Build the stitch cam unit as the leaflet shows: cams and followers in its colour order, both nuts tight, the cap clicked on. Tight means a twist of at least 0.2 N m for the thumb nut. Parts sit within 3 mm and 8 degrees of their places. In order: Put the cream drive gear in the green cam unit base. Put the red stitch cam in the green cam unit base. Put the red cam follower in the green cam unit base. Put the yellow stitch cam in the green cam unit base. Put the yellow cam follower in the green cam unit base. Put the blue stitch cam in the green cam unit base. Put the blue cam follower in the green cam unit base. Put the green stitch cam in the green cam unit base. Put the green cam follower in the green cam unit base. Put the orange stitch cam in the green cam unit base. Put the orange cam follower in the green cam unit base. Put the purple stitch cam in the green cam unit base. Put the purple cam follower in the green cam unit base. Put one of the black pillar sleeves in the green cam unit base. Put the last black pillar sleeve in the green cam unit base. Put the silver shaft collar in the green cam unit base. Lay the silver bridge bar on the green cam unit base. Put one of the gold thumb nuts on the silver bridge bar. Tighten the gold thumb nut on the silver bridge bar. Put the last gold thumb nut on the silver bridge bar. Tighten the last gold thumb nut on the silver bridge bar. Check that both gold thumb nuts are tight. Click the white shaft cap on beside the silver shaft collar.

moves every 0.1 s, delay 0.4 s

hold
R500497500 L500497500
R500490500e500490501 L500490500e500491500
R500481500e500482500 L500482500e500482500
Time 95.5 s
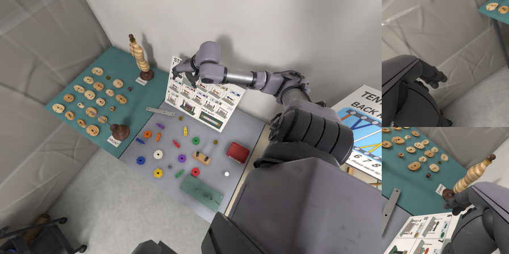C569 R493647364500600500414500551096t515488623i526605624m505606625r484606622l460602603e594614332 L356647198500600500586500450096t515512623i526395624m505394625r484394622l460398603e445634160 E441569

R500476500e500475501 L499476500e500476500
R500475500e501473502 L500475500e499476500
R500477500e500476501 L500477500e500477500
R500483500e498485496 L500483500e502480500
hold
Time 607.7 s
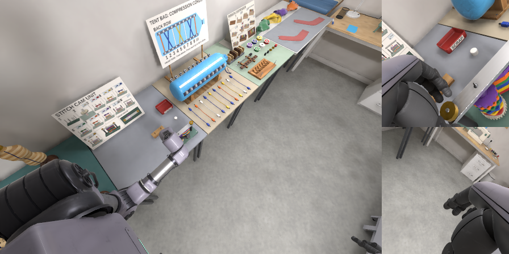C562 R630646213500600501570500571096t515488623i526605624m505606625r484606622l460602603e574612124 L473696335501600500551499414041t515481624i523426626m505425626r489460566l473462560e437653247 E545562

Lt500495500i499506500m500505500
Lt500495500i499506500m500506500
Lt500496500i499506500m500506500
Lt500496500i499506500m500506500
Lt500495500i499506500m500506500
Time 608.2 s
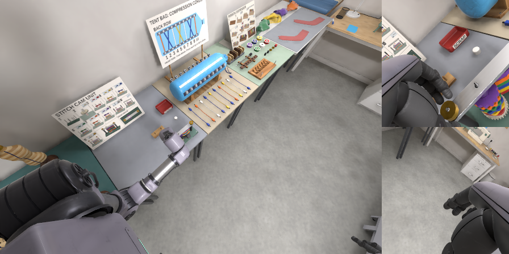C562 R630646213500600501570500571096t515488623i526605624m505606625r484606622l460602603e574612124 L473696335501600500551499414033t515477624i523430626m505429626r489460566l473462560e437653248 E545562

Lt500495500i500501500m500506500
Lt501493498i500505498m500503498
Lt502482494i499511496m500508495r500500498l500500498
Lt503473489i499516494m500512493r500500497
Lt502474490l500500497
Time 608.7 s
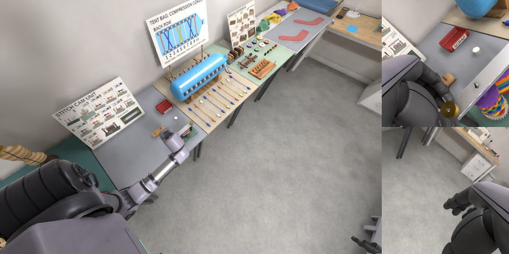C562 R630646213500600501570500571096t515488623i526605624m505606625r484606622l460602603e574612124 L472696336501600500551500414021t515473625i522437626m505437626r489460566l473462560e437653248 E545562

Lt502474490i499516494m500514494r500500497
Lr500500497l500500498
Lt503473490i499516494l500500498
Li499517494r500499497l500500498
Lt503472489m500514494l500500498
Lt503471488m500515493r500499497l500499498
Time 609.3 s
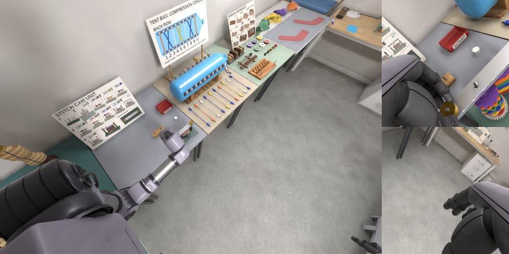C562 R630645213500600501570500571096t515488623i526605624m505606625r484606622l460602603e574612124 L473696336501600500551499414018t515470624i522438625m505437625r489460562l473462557e437653248 E545562

Ll500499498
L500499500500506500500
L499500500500518500500r500499499l500499498
L499500500500527500500
L499500499500530500500
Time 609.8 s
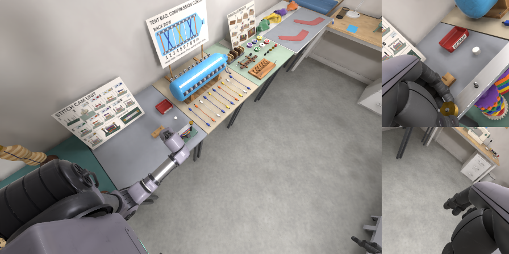C562 R630645213500600501570500571096t515488623i526605624m505606625r484606622l460602603e574612124 L473696336501600500551499414017t515470624i522438625m505438625r488459557l473462553e437653248 E545562

L499500499500523500500
hold
hold
hold
L499500500500512500500
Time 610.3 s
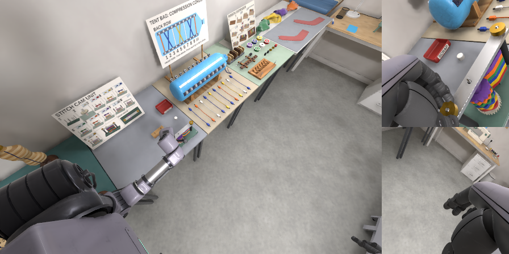C562 R630645213500600501570500571096t515488623i526605624m505606625r484606622l460602603e574612124 L473696336500600500522499402017t515470624i522438625m505438625r488458556l472461551e429652246 E545562

L499500500500524500500
L499499500500530500500
L499499500500528500500
L499499500500518499500
hold
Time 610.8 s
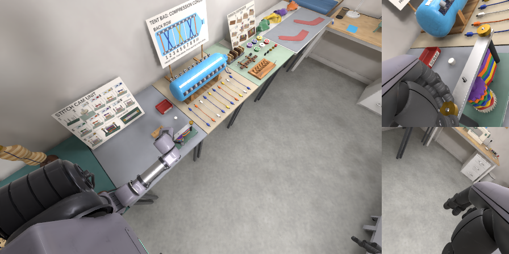C562 R630645213500600501570500571096t515488623i526605624m505606625r484606622l460602603e574612124 L473696336500600500507500400017t516470624i522438625m505438625r488458556l472461551e425651246 E545562

Lt501471489l500499500
hold
L500500500500502501500
L499500500500511501500
L499500500499522500500
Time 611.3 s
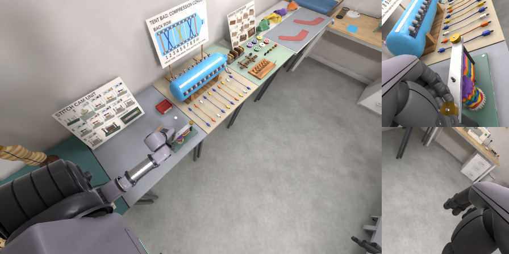C562 R630645213500600501570500571096t515488623i526605624m505606625r484606622l460602603e574612124 L472696335501600500470500405017t516470624i522438626m505438625r488458556l472461551e413648249 E545562

L499500501499528500500
L499500501500528500500
L499500501500518500500
hold
hold
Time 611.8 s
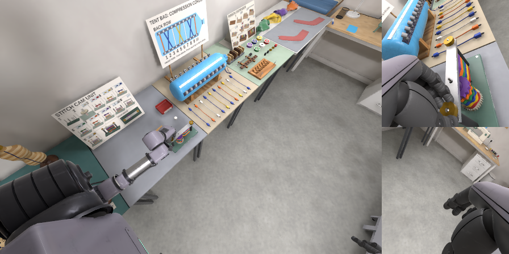C562 R630645213500600501570500571096t515488623i526605624m505606625r484606622l460602603e574612124 L473696335500600499456499410017t515470624i522438625m505438625r488458556l472460551e408646252 E545562

hold
L499500501500512500500
L499500501500524500500
L498499501500530500500
L499499501500528500500
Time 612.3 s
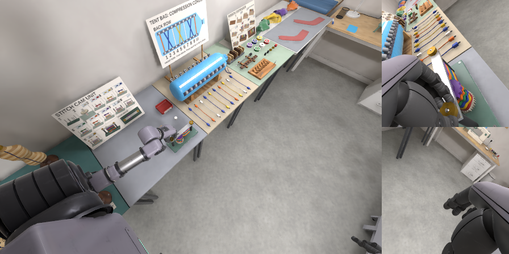C562 R630645213500600501570500571096t515488623i526605624m505606625r484606622l460602603e574612124 L473696336500600499434499425017t515471624i522439625m505438625r488458556l472460551e401643259 E545562

L499499502500518500500
L499499502
hold
hold
L499499502500511500500
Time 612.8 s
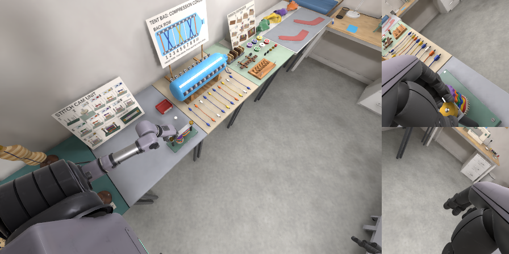C562 R630645213500600501570500571096t515488623i526605624m505606625r484606622l460602603e574612124 L473696335499600499412499453017t514470624i522439625m505438625r488458556l472460551e394637269 E545562

L499500501500523500500
L499500501500529500500
L500499501500528500500
L500499501500518500500
L500499502500508500500
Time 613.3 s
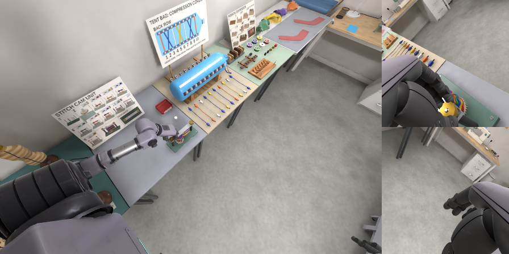C562 R630645213500600500570500571096t515488623i526605624m505606625r484606622l460602603e574612124 L473696335499600499407499463017t514470624i522439625m505438625r488458556l472460551e392635273 E545562

hold
hold
L500500501500511500500
L500500501500523500500t503470488m500514494
L500499502500529500500
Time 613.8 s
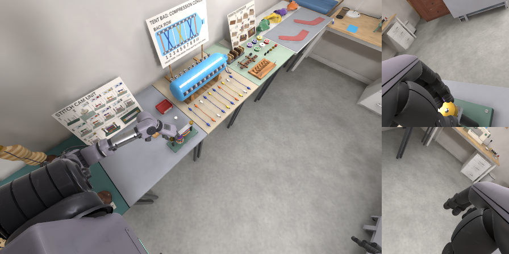C562 R630646213500600500570500571096t515488623i526605624m505606625r484606622l460602603e574612124 L473696335499600500400499499017t514470624i522439625m505438625r488458556l472460551e392631282 E545562

L500499502500528500500
L501499502499519500500
hold
L501499502500501500500
hold
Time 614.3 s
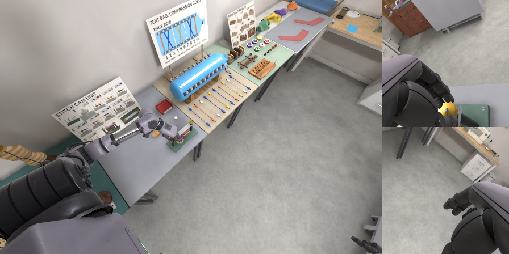C562 R630646213500600500570500571096t515488623i526605624m505606625r484606622l460602603e574612124 L472696335499600500403499524017t514470624i522439625m505438625r488458556l472460551e395632287 E545562

hold
L501500501500509500500
L501500501500517500500
L501499501500522500500
L501499501500521500500
L501499501500514500500
